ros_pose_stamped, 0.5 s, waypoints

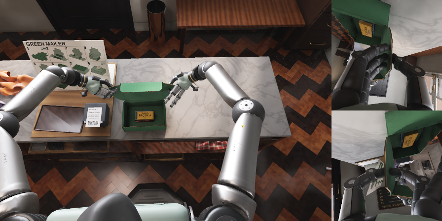R 687 -143 1014, -1 74 -68, -98 11 14, 2, tips 0 -8 129, 23 102 129, 0 11 130, -23 103 129. L 677 148 1025, 2 -73 -68, 98 16 -14, 0, tips 0 14 145, 23 -5 146, 0 -3 147, -23 -5 147. Base. Camera 156 -100 1940, 40 -2 -92, -4 -100 1
right_pose: {position: {x: 0.6866, y: -0.1434, z: 1.0142}, orientation: {x: -0.588, y: 0.701, z: 0.312, w: 0.255}}
right_gripper: {position: 0.0016}
right_thumb: {thumb_x: 0.0000, thumb_y: -0.0081, thumb_z: 0.1293}
right_index: {index_x: 0.0230, index_y: 0.1023, index_z: 0.1292}
right_middle: {middle_x: 0.0000, middle_y: 0.0112, middle_z: 0.1304}
right_ring: {ring_x: -0.0230, ring_y: 0.1027, ring_z: 0.1291}
left_pose: {position: {x: 0.6773, y: 0.1475, z: 1.0253}, orientation: {x: 0.573, y: 0.715, z: -0.305, w: 0.260}}
left_gripper: {position: 0.0000}
left_thumb: {thumb_x: 0.0000, thumb_y: 0.0139, thumb_z: 0.1446}
left_index: {index_x: 0.0230, index_y: -0.0048, index_z: 0.1457}
left_middle: {middle_x: 0.0000, middle_y: -0.0033, middle_z: 0.1469}
left_ring: {ring_x: -0.0230, ring_y: -0.0050, ring_z: 0.1467}
base: {forward: 0.0000, left: 0.0000, turn_left: 0.000}

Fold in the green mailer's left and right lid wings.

right_pose: {position: {x: 0.6836, y: -0.1423, z: 1.0126}, orientation: {x: -0.560, y: 0.727, z: 0.295, w: 0.266}}
right_gripper: {position: 0.0000}
right_thumb: {thumb_x: 0.0000, thumb_y: 0.0051, thumb_z: 0.1187}
right_index: {index_x: 0.0230, index_y: 0.0927, index_z: 0.1375}
right_middle: {middle_x: 0.0000, middle_y: -0.0122, middle_z: 0.1147}
right_ring: {ring_x: -0.0230, ring_y: 0.0933, ring_z: 0.1371}
left_pose: {position: {x: 0.6735, y: 0.1460, z: 1.0246}, orientation: {x: 0.544, y: 0.739, z: -0.292, w: 0.269}}
left_thumb: {thumb_x: 0.0000, thumb_y: -0.0101, thumb_z: 0.1311}
left_index: {index_x: 0.0230, index_y: 0.0060, index_z: 0.1407}
left_middle: {middle_x: 0.0000, middle_y: 0.0127, middle_z: 0.1387}
left_ring: {ring_x: -0.0230, ring_y: 0.0100, ring_z: 0.1394}
